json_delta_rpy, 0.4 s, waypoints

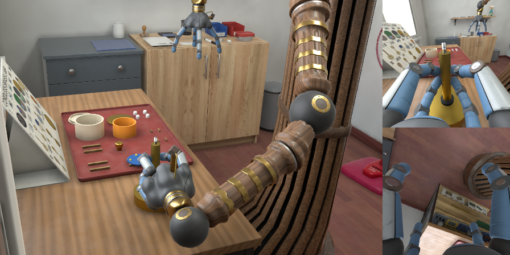R 297 -498 160, 0 0 -100, 0 100 0, 195, tips 0 -110 179, 109 0 179, 0 109 179, -109 0 179. L 504 526 118, 23 -97 -3, -71 -19 67, 27, tips 0 24 177, 23 -5 176, 4 -23 176, -22 4 176. Base. Camera 520 1507 681, -10 -90 -42, -100 9 4

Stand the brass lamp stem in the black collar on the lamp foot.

{"right": {"position": {"x": 0.1, "y": 0.3, "z": 0.2}, "rotation": {"roll": 0.0, "pitch": -0.1, "yaw": 0.0}, "thumb": {"thumb_x": 0.0, "thumb_y": 0.1, "thumb_z": 0.0}, "index": {"index_x": -0.1, "index_y": 0.0, "index_z": 0.0}, "middle": {"middle_x": 0.0, "middle_y": -0.1, "middle_z": 0.0}, "ring": {"ring_x": 0.1, "ring_y": 0.0, "ring_z": 0.0}}, "left": {"position": {"x": 0.4, "y": -0.1, "z": -0.1}, "rotation": {"roll": 0.3, "pitch": 0.3, "yaw": 0.0}, "grip": 0.18, "thumb": {"thumb_x": 0.0, "thumb_y": 5.3, "thumb_z": 0.5}, "index": {"index_x": 4.8, "index_y": -0.1, "index_z": 0.4}, "middle": {"middle_x": 0.5, "middle_y": -4.7, "middle_z": 0.5}, "ring": {"ring_x": -5.4, "ring_y": 0.4, "ring_z": 0.5}}, "base": {"forward": -0.1, "left": 0.1, "turn_left": 0.0}}
